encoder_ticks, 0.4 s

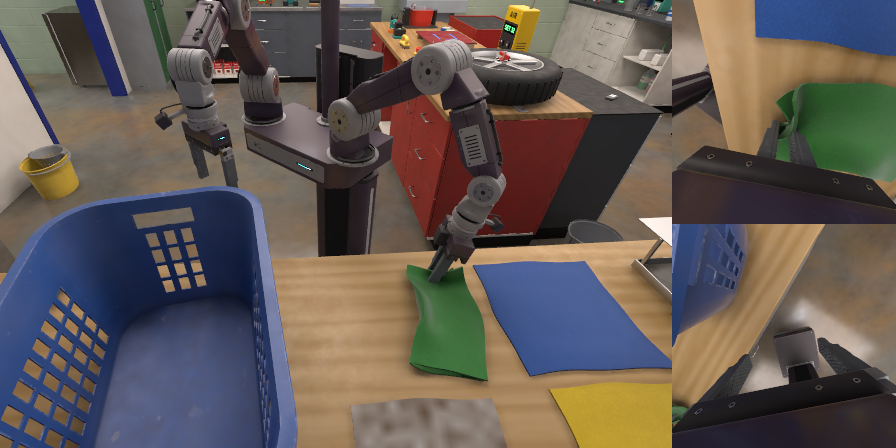R joints -34 30 83 0 67 34, 403 46 1109, 0 0 -100, 0 -100 0, 110. L joints 82 47 102 17 40 29, 156 529 921, 17 -17 -97, 81 58 4, 18. Torso joints 737. Camera 779 731 1570, -60 -50 -63, -65 76 1
1661,2384,2995,2048,2814,2435,110,2986,2582,3213,2244,2509,2376,18,737

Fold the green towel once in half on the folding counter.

1661,2384,2994,2048,2815,2435,110,2914,2666,3026,2090,2705,2605,13,737
